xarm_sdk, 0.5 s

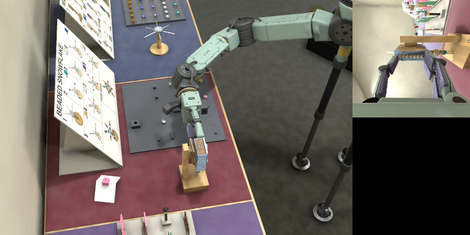R 788 316 135, 1 100 -7, 0 -7 -100, 63. Base. Camera 980 1059 1110, -11 -65 -75, -98 17 0
arm.set_servo_cartesian([788.2, 316.0, 134.8, -93.8, 0.1, -0.5])
arm.set_gripper_position(449)
base.move(0.0, 0.0, 0.0)

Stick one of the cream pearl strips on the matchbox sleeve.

arm.set_servo_cartesian([788.4, 315.0, 134.8, -93.7, 0.1, -0.4])
arm.set_gripper_position(556)
